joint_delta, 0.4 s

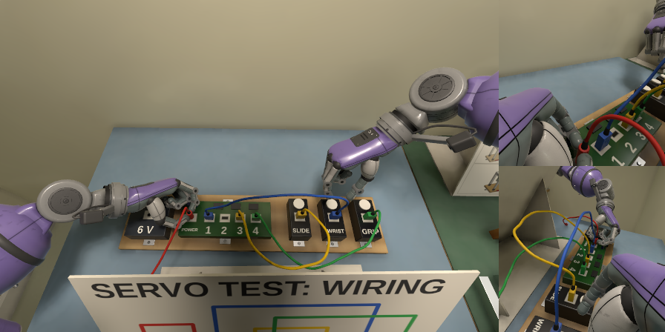R joints 107 65 -111 108 130 -60 -58, 322 -182 924, -41 4 -91, 3 100 3, 14, tips 16 27 124, 15 68 125, 6 44 74, -10 40 66. L joints 9 58 -20 120 91 -42 -1, 298 124 861, -35 -60 -72, -87 49 1, 2, tips 20 -34 107, 19 -57 107, 6 -45 63, -10 -43 56. Torso joints 467. Base. Head 0 59. Camera 136 0 1340, 52 0 -86, 0 -100 0

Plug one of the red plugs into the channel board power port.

R501500500501500500502501t501500500i500500500m500500500r500500500 L514492493478528474454498t500478486i505520486m500500500r500501500 B500500500
